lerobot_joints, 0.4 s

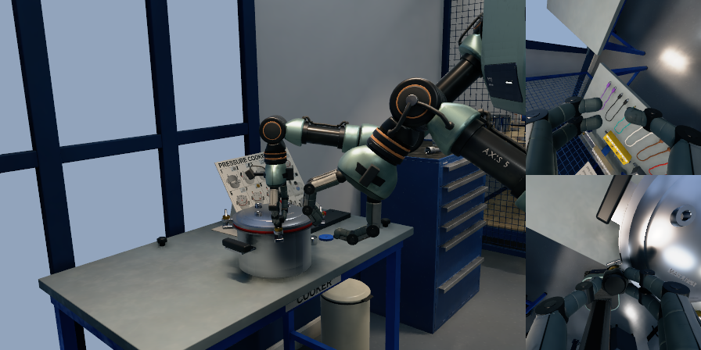R joints 38 -6 60 -4 -99 94, 607 -184 194, -1 0 -100, -1 -100 0, 27, tips 0 -22 145, 12 22 147, -12 22 147. L joints -12 28 141 19 -90 22, 437 282 319, 58 0 -81, -81 0 -58, 25, tips 0 22 130, 12 -20 131, -12 -20 130. Torso joints 943. Base. Camera 368 983 556, 22 -95 -20, -97 -22 -4
{"right_j1.pos": 38.2, "right_j2.pos": -6.0, "right_j3.pos": 60.5, "right_j4.pos": -4.5, "right_j5.pos": -99.2, "right_j6.pos": 93.8, "right_grip.pos": 22, "right_thumb_x.pos": 0.0, "right_thumb_y.pos": -22.5, "right_thumb_z.pos": 145.4, "right_index_x.pos": 11.5, "right_index_y.pos": 22.2, "right_index_z.pos": 146.5, "right_middle_x.pos": -11.5, "right_middle_y.pos": 21.7, "right_middle_z.pos": 146.7, "left_j1.pos": -11.8, "left_j2.pos": 28.2, "left_j3.pos": 141.2, "left_j4.pos": 18.8, "left_j5.pos": -90.1, "left_j6.pos": 21.5, "left_grip.pos": 20, "left_thumb_x.pos": 0.0, "left_thumb_y.pos": 21.7, "left_thumb_z.pos": 129.9, "left_index_x.pos": 11.5, "left_index_y.pos": -20.4, "left_index_z.pos": 130.5, "left_middle_x.pos": -11.5, "left_middle_y.pos": -20.0, "left_middle_z.pos": 130.1, "t1.pos": 943.4, "forward.pos": 0.0, "left.pos": 0.0, "turn_left.pos": 0.0}

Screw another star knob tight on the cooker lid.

{"right_j1.pos": 38.3, "right_j2.pos": -5.9, "right_j3.pos": 60.1, "right_j4.pos": -4.4, "right_j5.pos": -98.6, "right_j6.pos": 147.3, "right_grip.pos": 10, "right_thumb_x.pos": 0.0, "right_thumb_y.pos": -13.4, "right_thumb_z.pos": 142.3, "right_index_x.pos": 11.5, "right_index_y.pos": 16.3, "right_index_z.pos": 145.0, "right_middle_x.pos": -11.5, "right_middle_y.pos": 14.4, "right_middle_z.pos": 144.2, "left_j1.pos": -11.8, "left_j2.pos": 28.1, "left_j3.pos": 141.2, "left_j4.pos": 18.7, "left_j5.pos": -90.1, "left_j6.pos": 21.4, "left_grip.pos": 20, "left_thumb_x.pos": 0.0, "left_thumb_y.pos": 22.4, "left_thumb_z.pos": 129.9, "left_index_x.pos": 11.5, "left_index_y.pos": -20.5, "left_index_z.pos": 130.4, "left_middle_x.pos": -11.5, "left_middle_y.pos": -20.1, "left_middle_z.pos": 130.0, "t1.pos": 943.5, "forward.pos": -0.1, "left.pos": 0.1, "turn_left.pos": 0.0}
